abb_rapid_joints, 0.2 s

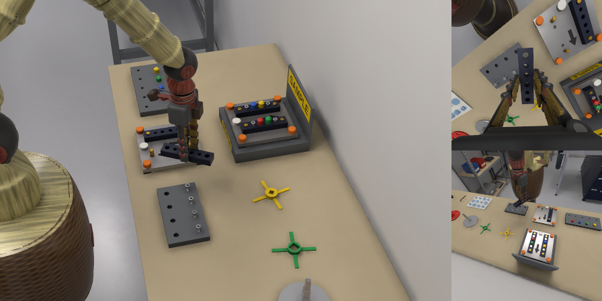R joints -14 5 35 107 -1 33 46, 480 112 166, 1 -1 -100, 50 87 -1, 32. Torso joints 269. Base. Camera 308 -1055 1298, 17 70 -69, 97 -23 0
MoveAbsJ [-14.4,4.6,35.4,106.5,-1.5,32.9,45.8], vmax, fine, tool0;
g_MoveTo 31.6;
Set_torso [268.7];
Set_base [0.0,0.0,0.0];

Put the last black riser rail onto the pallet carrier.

MoveAbsJ [-21.4,5.6,35.1,105.3,0.1,33.4,42.9], vmax, fine, tool0;
g_MoveTo 0.0;
